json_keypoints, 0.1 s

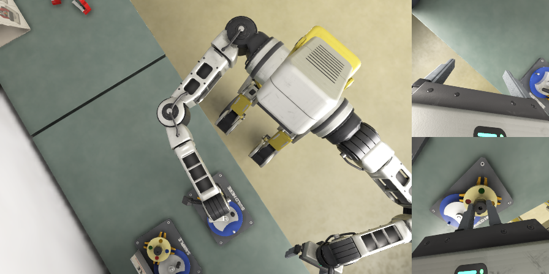R 452 60 74, 0 0 -100, -64 -77 0, 27. L 391 406 124, 42 13 -90, 29 -96 0, 110. Base. Camera 416 -24 1115, -10 -8 -99, -69 72 1
{"right": {"points": [452.3, 60.7, 193.9, 467.6, 78.2, 73.8, 437.3, 42.2, 73.9]}, "left": {"points": [340.2, 390.5, 231.3, 410.2, 344.2, 123.6, 372.1, 468.5, 123.9]}, "base": [0.0, 0.0, 0.000]}

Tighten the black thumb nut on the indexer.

{"right": {"points": [452.4, 61.4, 193.8, 459.2, 68.6, 73.8, 446.1, 53.5, 73.8]}, "left": {"points": [340.0, 390.6, 231.4, 409.9, 344.3, 123.8, 371.9, 468.6, 124.1]}}
